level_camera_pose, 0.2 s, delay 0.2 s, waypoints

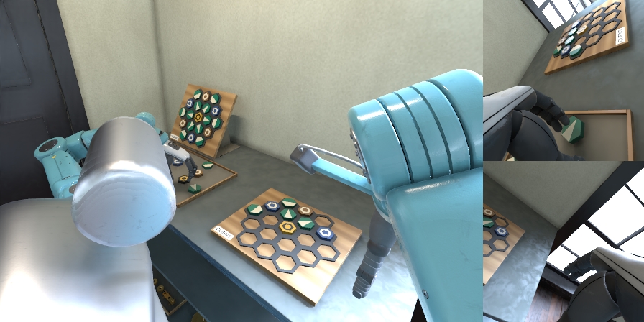R 190 254 222, 0 100 0, 83 0 56, 96, tips 15 -12 123, 21 106 124, 4 106 125. L -206 481 786, 0 100 0, -100 0 -4, 48, tips 15 -15 124, 21 -78 125, 4 -79 126. Base. Camera 550, 1 46 89, 100 -3 0
R548564305500600500583500556096t500500500i500500500m500500500 L449620446500600500400500496048t500500500i500500500m500500500 B500500500

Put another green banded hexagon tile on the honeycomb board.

L436622453500600500401500486048
